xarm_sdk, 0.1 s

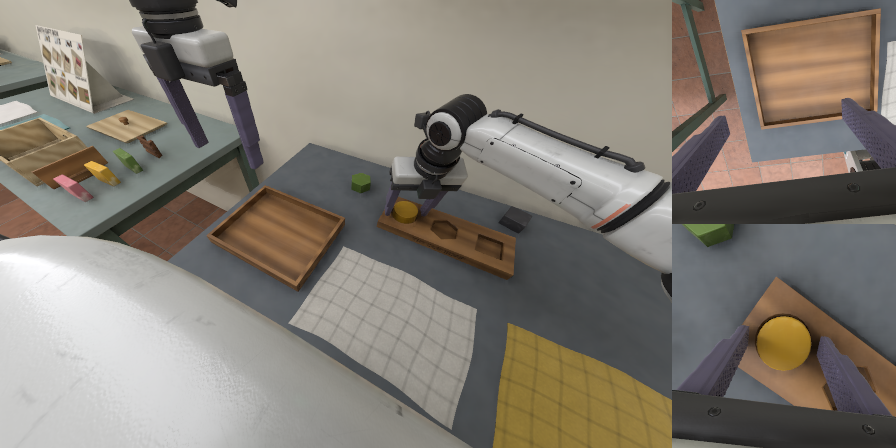R 561 73 40, 23 12 -97, 46 -89 0, 78. L 363 389 220, 0 0 -100, 0 -100 0, 128. Base. Camera 138 37 445, 56 31 -76, 48 -88 0
right.set_servo_cartesian([561.3, 72.8, 40.0, 179.9, -15.1, 27.4])
right.set_gripper_position(521)
left.set_servo_cartesian([363.2, 388.8, 220.2, -180.0, 0.0, 0.1])
left.set_gripper_position(850)
base.move(0.0, 0.0, 0.0)

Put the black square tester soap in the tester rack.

right.set_servo_cartesian([558.8, 73.2, 55.0, 180.0, -15.0, 27.4])
